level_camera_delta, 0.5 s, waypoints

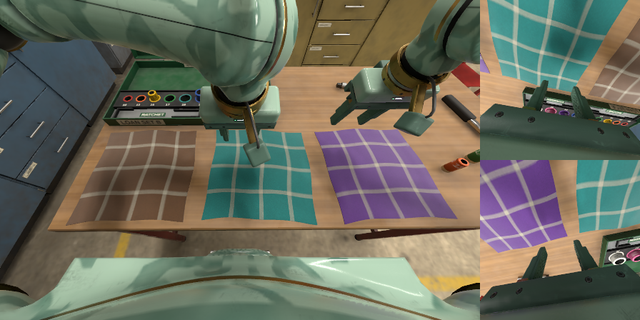R 246 266 259, 0 97 26, -100 0 -1, 52. L -1 266 213, 0 97 26, -100 0 -1, 46. Base. Head 0 60. Camera 383, 0 87 50, 100 0 0

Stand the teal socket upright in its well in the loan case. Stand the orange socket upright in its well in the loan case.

R500499500500502500500 L500500500501500501500 B498463501
